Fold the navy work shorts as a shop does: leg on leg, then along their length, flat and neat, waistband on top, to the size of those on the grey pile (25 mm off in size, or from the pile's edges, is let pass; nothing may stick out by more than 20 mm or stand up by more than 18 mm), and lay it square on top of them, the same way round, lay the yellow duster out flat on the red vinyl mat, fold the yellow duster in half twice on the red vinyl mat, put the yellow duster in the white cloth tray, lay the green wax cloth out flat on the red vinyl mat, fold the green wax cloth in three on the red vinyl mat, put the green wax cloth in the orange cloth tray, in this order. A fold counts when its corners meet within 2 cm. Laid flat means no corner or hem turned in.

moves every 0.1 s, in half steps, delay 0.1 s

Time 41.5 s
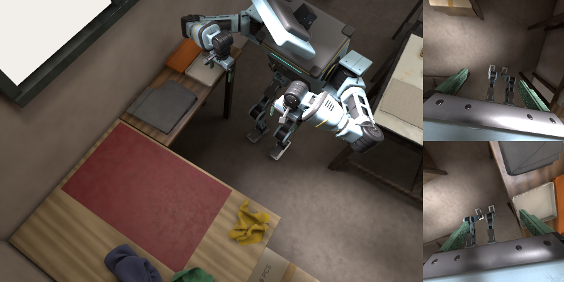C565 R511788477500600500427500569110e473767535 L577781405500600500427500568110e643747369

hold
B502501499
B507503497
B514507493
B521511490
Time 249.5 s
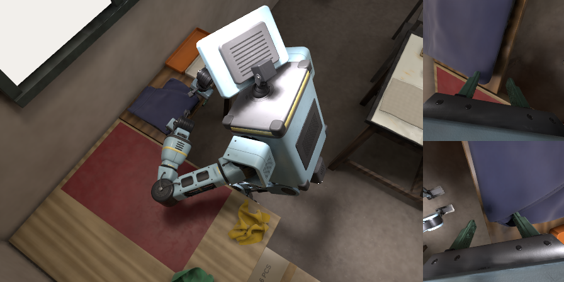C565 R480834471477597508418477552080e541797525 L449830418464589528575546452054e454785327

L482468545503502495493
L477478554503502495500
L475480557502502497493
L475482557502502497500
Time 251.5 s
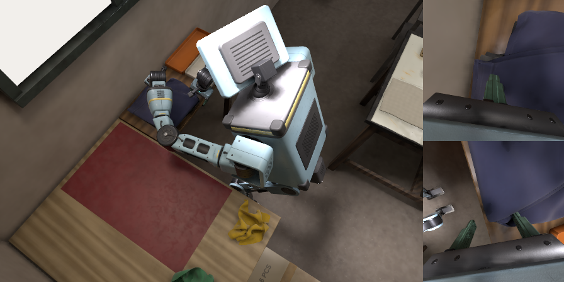C565 R480834471477597508418476552080e541797525 L423824477475591532577539450000e456778385

L497534505
L500518500
hold
hold
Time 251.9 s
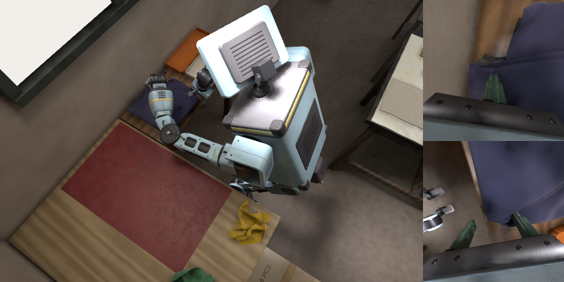C565 R480834471477597508418476552080e541797525 L422831479474591533577540450000e458781387

hold
hold
L498504499
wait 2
L496504503
L494506503
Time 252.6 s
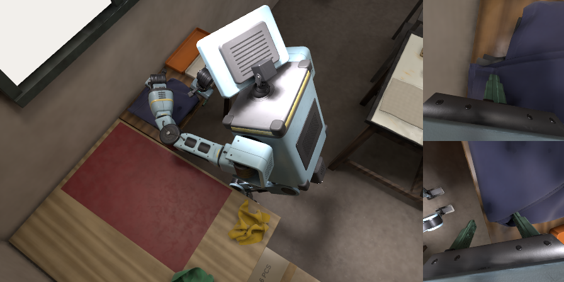C565 R480834471477597508418476552080e541797525 L422831479474591533577540450000e458781387

L491506504
L488504505
L488504505
L490504506
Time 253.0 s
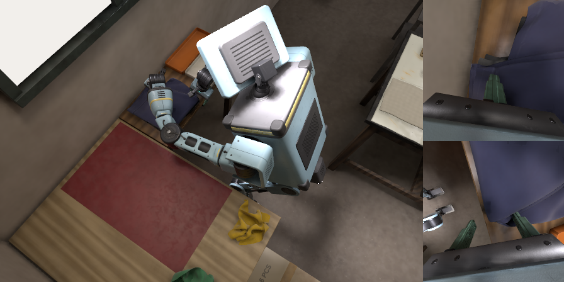C565 R480834471477597508418476552080e541797525 L420831480474591533577540450000e459781389

L488504505
L488504505
L486504504
L486504504
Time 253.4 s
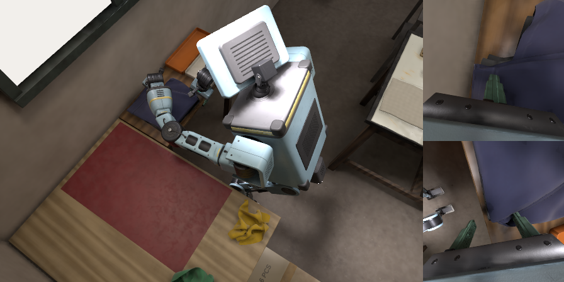C565 R480834471477597508418476552080e541797525 L418831481475591533577540450000e460781391

hold
hold
hold
R500488500499500497503 L497488501
R500472500501500498494 L498470499
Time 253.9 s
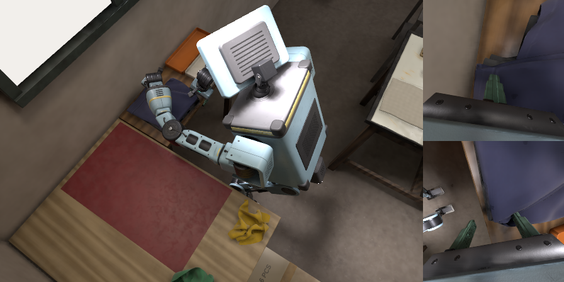C565 R480834471477597508418476552080e541797525 L417831481475591533577540450000e460780392

R496456503501500503500e488466509 L505452491505500507500
R492450507503500506496e488452516 L514446478507500516514e466484442
R488460514505500507500 L521454459510498519507
R483474518504500509497 L524464445511498518500
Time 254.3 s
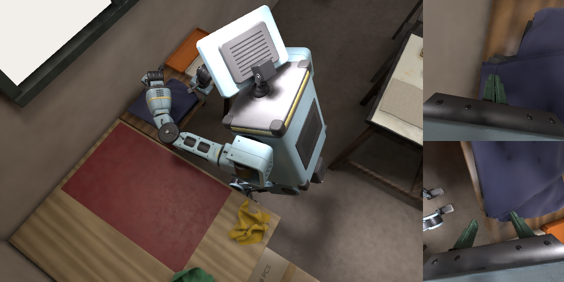C565 R479826472475596509418474552071e538791527 L418822479469588535575546452007e456778385

R479482521504500509500 L526478437509500517500
R478486522505500507500 L525482434509500517505
R478490522503500506500 L525484434509500517500
R477490524503500506495 L528486433508500514500
